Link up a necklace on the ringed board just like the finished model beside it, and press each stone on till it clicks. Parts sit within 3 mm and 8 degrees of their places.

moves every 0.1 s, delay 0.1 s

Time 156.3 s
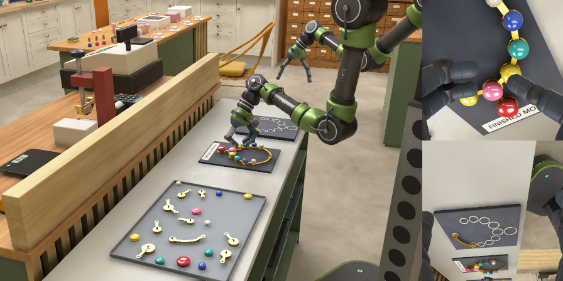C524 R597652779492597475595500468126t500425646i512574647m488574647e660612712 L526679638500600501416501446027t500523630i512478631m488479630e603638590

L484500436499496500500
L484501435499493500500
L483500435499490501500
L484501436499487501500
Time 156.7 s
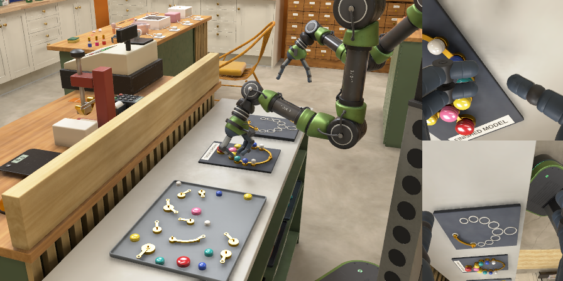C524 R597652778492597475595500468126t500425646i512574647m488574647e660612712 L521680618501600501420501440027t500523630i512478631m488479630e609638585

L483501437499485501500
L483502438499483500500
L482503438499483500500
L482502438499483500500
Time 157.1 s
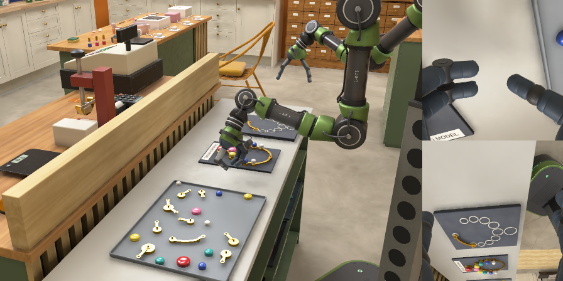C524 R597652779492597475595500468126t500425646i512574647m488574647e660612712 L516680597500600501432501426027t500523630i512478631m488479630e609638586

L482502437499483500500
L482502435499483501500
L481502434499483501500
L480501435499483501500
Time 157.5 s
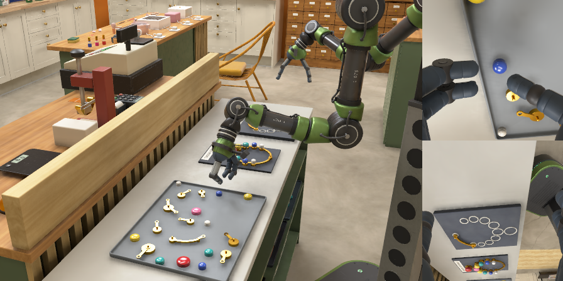C524 R597652778492597475595500468126t500425646i512574647m488574647e660612712 L509681575500600501448501414027t500523630i512478631m488479630e604638587

L480499436499483500500
L480499438499483500500
L480499438499483500500
L481500437499483500500
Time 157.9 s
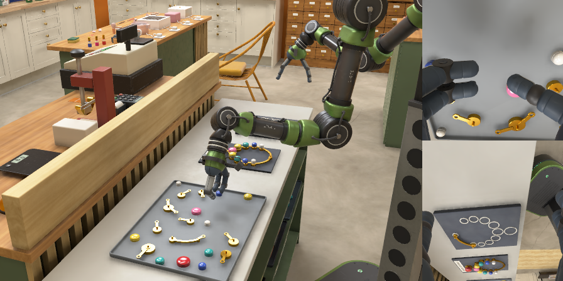C524 R597652778492597475595500468126t500425646i512574647m488574647e660612712 L502681550500600501469501405027t500523630i512478631m488479630e592637585

L482500436499483500500
L481501436499483500500
L480502438499483500500
L476507445499484501500
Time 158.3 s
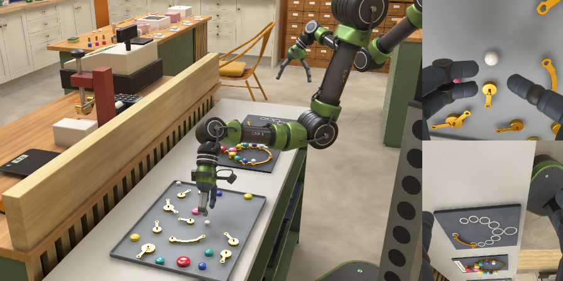C524 R597652778492597475595500468126t500425646i512574647m488574647e660612712 L496682531501600501487501401027t500523630i512478631m488479630e579633577

L474511454499485501500
L477512467499488501500
L483510479500491500500
L492506489
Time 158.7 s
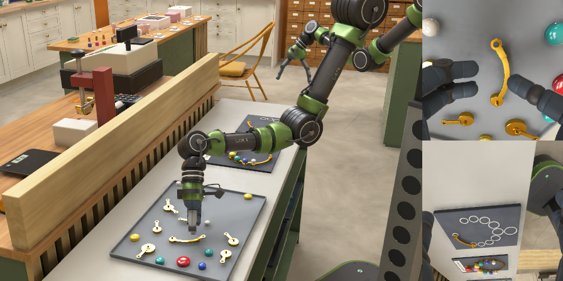C524 R597652778492597475595500468126t500425646i512574647m488574647e660612712 L487687517501600501503501400027t500523630i512478631m488479630e566627570

hold
hold
hold
hold
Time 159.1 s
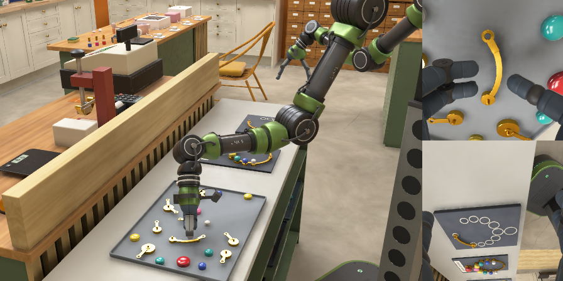C524 R597652778492597475595500468126t500425646i512574647m488574647e660612712 L487687517500600501504501400027t500523630i512478631m488479630e565626569

hold
hold
L501499501
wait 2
L501499501
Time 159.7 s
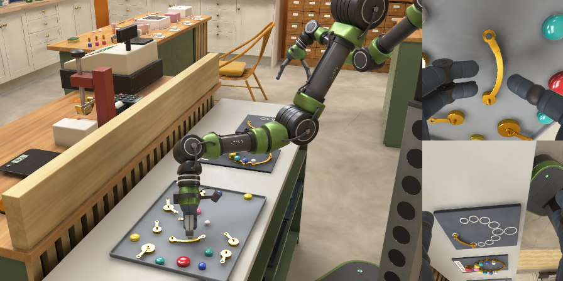C524 R597652778492597475595500468126t500425646i512574647m488574647e660612712 L486687517500600501504501400027t500523630i512478631m488479630e565627569

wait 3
L498499499
L494499499
L487499499
L483499499
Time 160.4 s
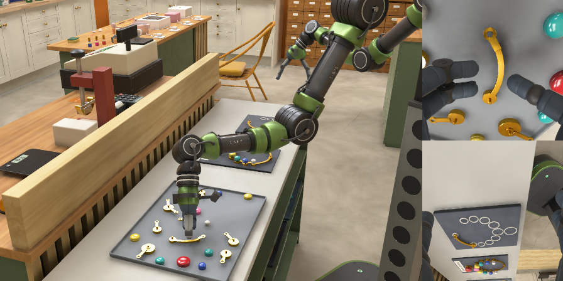C524 R597652778492597475595500468126t500425646i512574647m488574647e660612712 L484687517500600501504501400027t500523630i512478631m488479630e563625568

L479499498500501500500
L479500498
L482505498
L486510498500501501500
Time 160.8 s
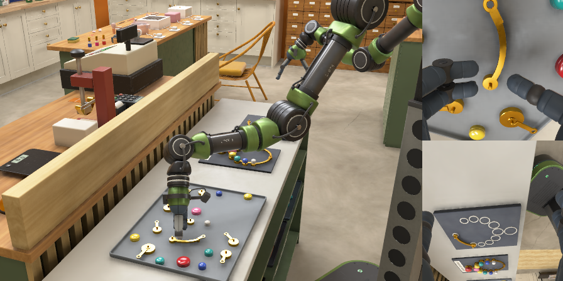C524 R597652778492597475595500468126t500425646i512574647m488574647e660612712 L478688516501600501503501400027t500523630i512478631m488479630e555620566

L492511499
L497508500
L500504500
hold
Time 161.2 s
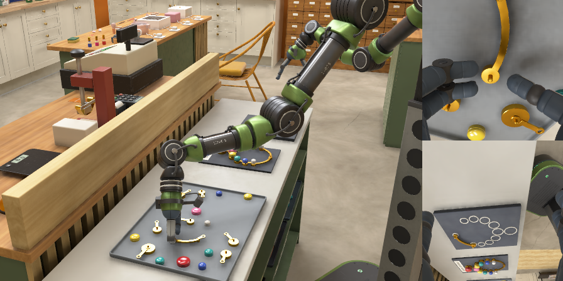C524 R597652778492597475595500468126t500425646i512574647m488574647e660612712 L474691516500600501502501400027t500523630i512478631m488479630e553618565

hold
hold
L501500500
L501501500
L501502500
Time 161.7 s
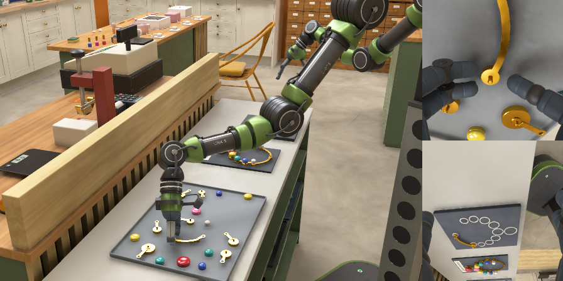C524 R597652778492597475595500468126t500425646i512574647m488574647e660612712 L474692516500600501502501400027t500523630i512478631m488479630e552618565

L501502500
L501502500
hold
L501501500
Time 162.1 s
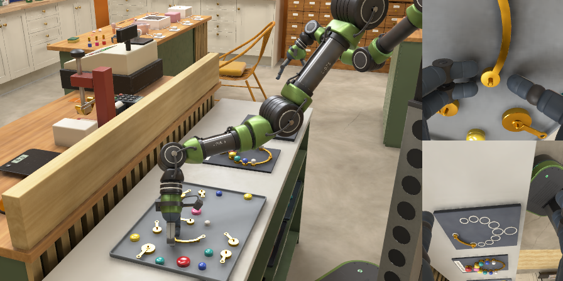C524 R597652778492597475595500468126t500425646i512574647m488574647e660612712 L474693516500600501502501400027t500523630i512478631m488479630e552618565

L501501500
L501501500
L501501500
hold
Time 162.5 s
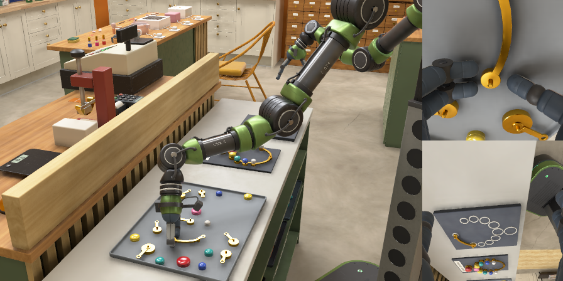C524 R597652778492597475595500468126t500425646i512574647m488574647e660612712 L474694516500600500502500400027t500523629i512478631m488479630e552618565

L501501500
hold
L501502500
L501499500
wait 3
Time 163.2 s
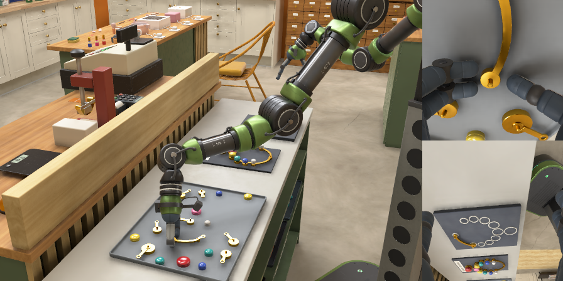C524 R597652778492597475595500468126t500425646i512574647m488574647e660612712 L474694516500600500502500400027t500522629i512478631m488479630e552618565

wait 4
L502500500t500495500i500505500m500505500
hold
Lt500495500i500505500
Lt500495500i500505500m500505500
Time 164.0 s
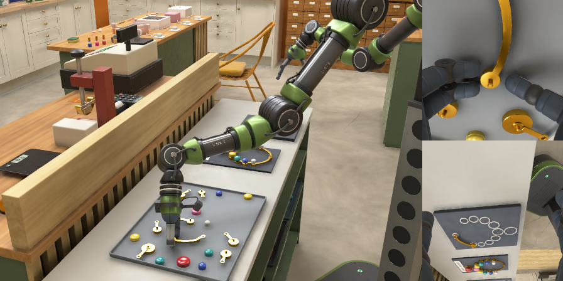C524 R597652778492597475595500468126t500425646i512574647m488574647e660612712 L474694516500600500502500400019t500519629i512482631m488482630e552618565

Lt500496500i500505500m500505500
Lt500496500i500505500m500505500
Lt500501501i500505500m500499500
L501500500t500499499i500501499m500501499
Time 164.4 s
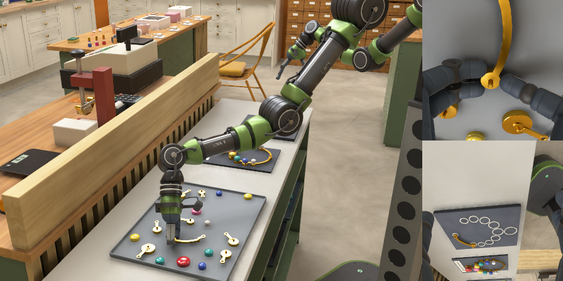C524 R597652778492597475595500468126t500425646i512574647m488574647e660612712 L474694516500600500502500400012t500515629i512486631m488486631e552618565

Lt500497498i500502498m500503498
hold
Lm500502499
hold
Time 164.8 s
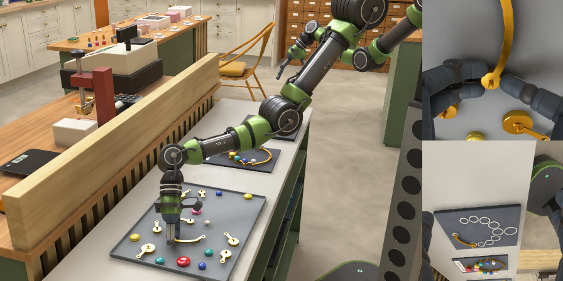C524 R597652778492597475595500468126t500425646i512574647m488574647e660612712 L474694516500600501502501400012t500515629i512487631m488486630e552618565

Lm500503499
hold
L501500500t500497499
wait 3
L501498500
L502496500
L502493500
L501491500
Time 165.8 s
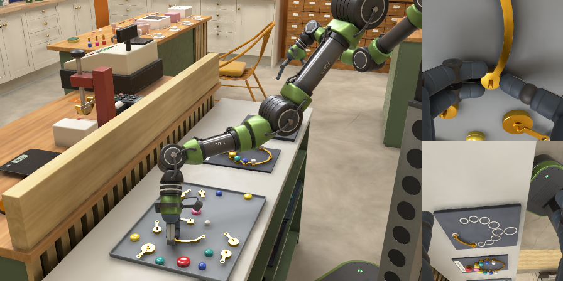C524 R597652778492597475595500468126t500425646i512574647m488574647e660612712 L474694516500600501502501400012t500515629i512486631m488486631e552618565

L501490499
L501490499
L501491499
L501492500
